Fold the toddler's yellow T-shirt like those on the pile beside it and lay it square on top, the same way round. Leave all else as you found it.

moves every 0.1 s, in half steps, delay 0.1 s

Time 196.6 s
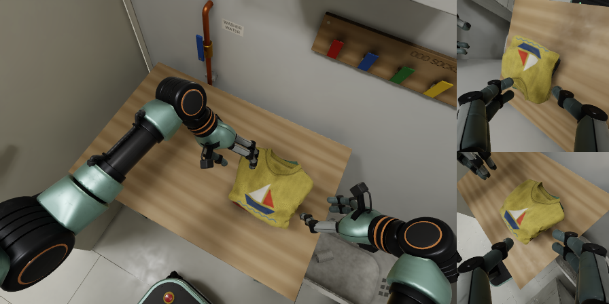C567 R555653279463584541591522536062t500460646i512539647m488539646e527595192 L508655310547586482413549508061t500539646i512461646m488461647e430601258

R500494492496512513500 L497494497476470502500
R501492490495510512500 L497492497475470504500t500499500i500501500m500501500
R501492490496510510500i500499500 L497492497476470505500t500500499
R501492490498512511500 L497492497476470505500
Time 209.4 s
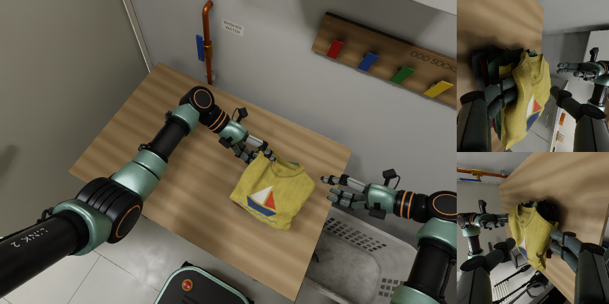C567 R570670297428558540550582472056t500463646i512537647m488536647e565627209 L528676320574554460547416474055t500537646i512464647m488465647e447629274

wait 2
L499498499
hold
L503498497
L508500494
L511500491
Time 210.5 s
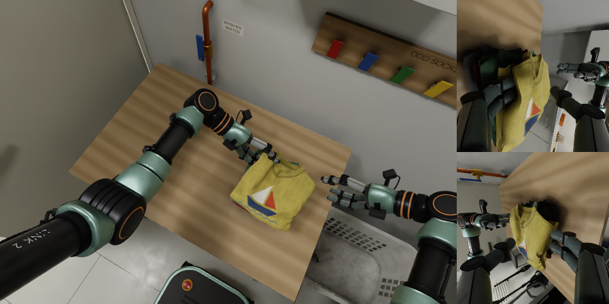C567 R570670297428558540550582472056t500463646i512537647m488536647e565627209 L528676320574554460547416473055t500537646i512464647m488465647e447629274

L479498508
L479498508m500499500
L478498509
L474494511
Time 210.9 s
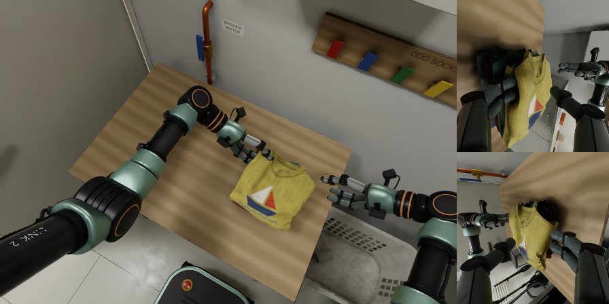C567 R570670297428558540550582472056t500463646i512537647m488536647e565627209 L524676322574554460547416474055t500537646i512464647m488465647e445629275

L471490511
L468490514
L467490516
L467490516
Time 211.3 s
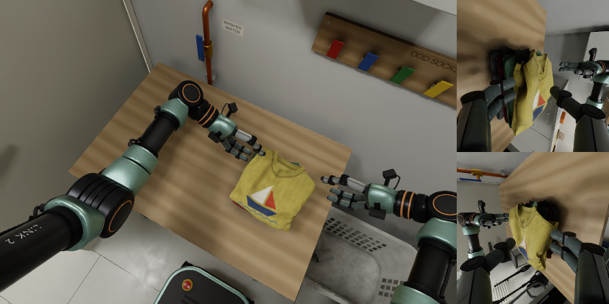C567 R569670297428558540550582472056t500463646i512537647m488536647e565627209 L519675325574554460547416474055t500537646i512464647m488464647e441629277

L467490516
L468490514
L469490513
L480494507
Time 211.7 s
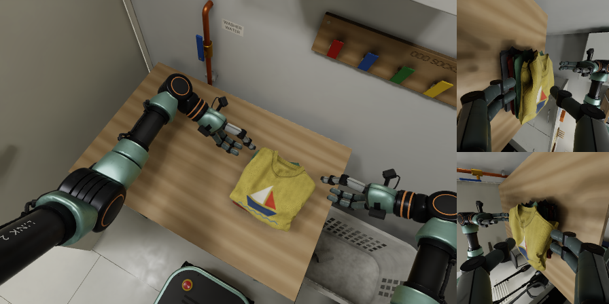C567 R569670297428558540550582472056t500463646i512537647m488536647e565627209 L512673328574554460547416474055t500537646i512464647m488464647e437628279

L490496502
hold
hold
hold
hold
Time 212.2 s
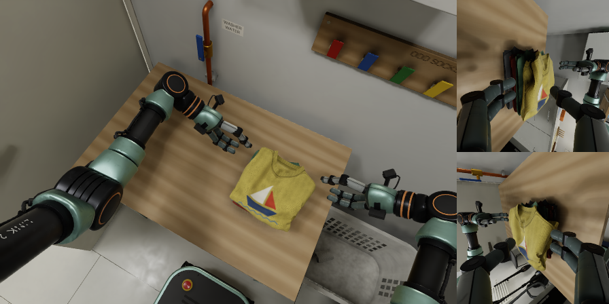C567 R570670297428558540550582472056t500463646i512537647m488536647e565627209 L511673329574554460547416474055t500537646i512464647m488464647e437628280

R496512496501500501500
R494526495
R493532493502500504500
R494532495
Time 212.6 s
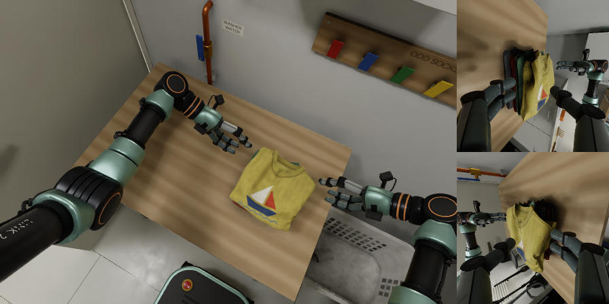C567 R569674296428556540549583473056t500463646i512537647m488536647e565627209 L511673329574554460547416474055t500537646i512464647m488464647e437628280

R493532493503500503500
R493532493
R493532493503500503500
R493530493
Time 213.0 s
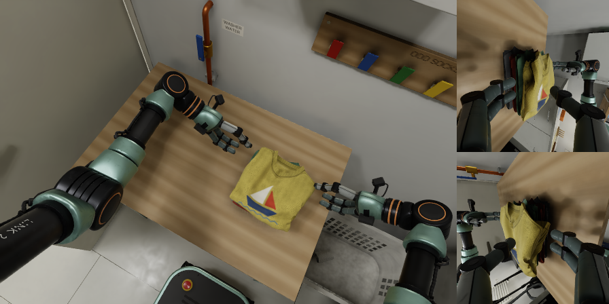C567 R567683295426553541547584474056t500463646i512537647m488536647e565627210 L511673329574554460547416474055t500537646i512464647m488464647e437628280

R490518499
R485506505
R482500508500500500500
R480500507
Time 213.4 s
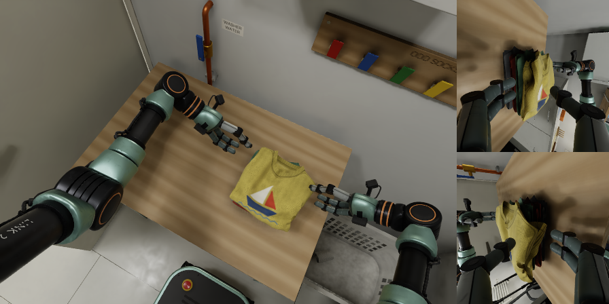C567 R565685296426553541547585474056t500463646i512537647m488536647e563627212 L511673329574554460547416474055t500537646i512464647m488464647e437628280

R479500508
R482498508
R485494505
R486488503
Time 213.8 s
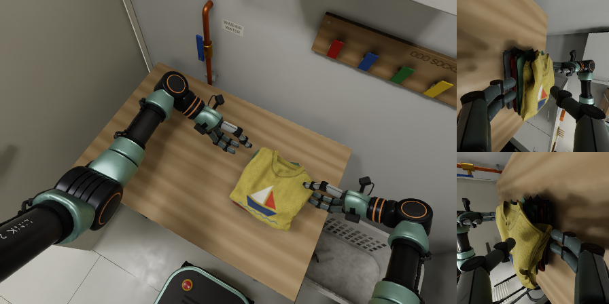C567 R561685298426553541547585474056t500463646i512537647m488536647e561627212 L511673329574554460547416474055t500537646i512464647m488464647e437628280

R486486503
R487486505
R489488503
R489488503
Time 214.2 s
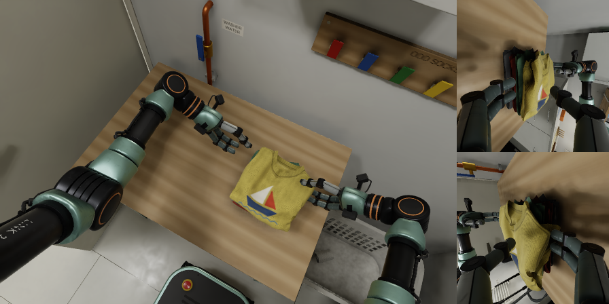C567 R559682300426553541547585474056t500463646i512537647m488536647e560628212 L511673329574554460547416474055t500537646i512464647m488464647e437628280

R486486503
R489486503
R492486500
R494486500
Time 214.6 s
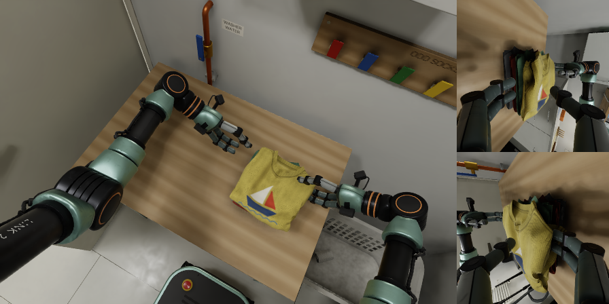C567 R557680301426553541547585474056t500463646i512537647m488536647e558629211 L511673329574554460547416474055t500537646i512464647m488464647e437628280

R496486499
R499484499
R499484499
R499486499
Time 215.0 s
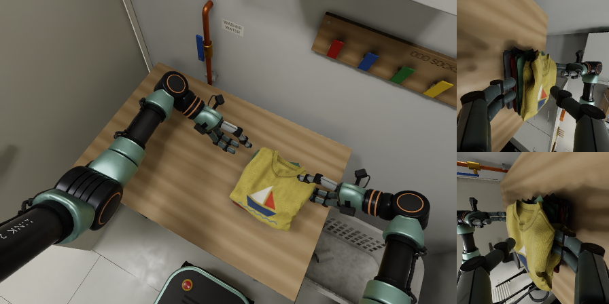C567 R557677301426553541547585474056t500463646i512537647m488536647e558630211 L511673329574554460547416474055t500537646i512464647m488464647e437628280

R497490497
hold
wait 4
R500498500
hold
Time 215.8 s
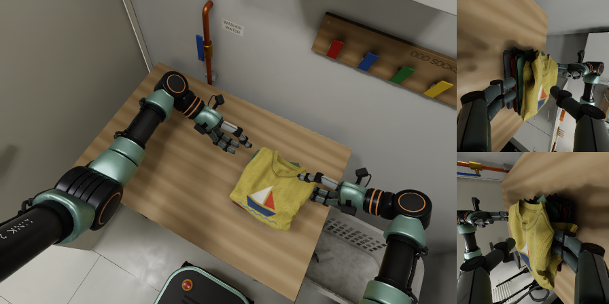C567 R557676301426553541547585474056t500463646i512537647m488536647e558630211 L511673329574554460547416474055t500537646i512464647m488464647e437628280

hold
hold
R508500491
R518502484
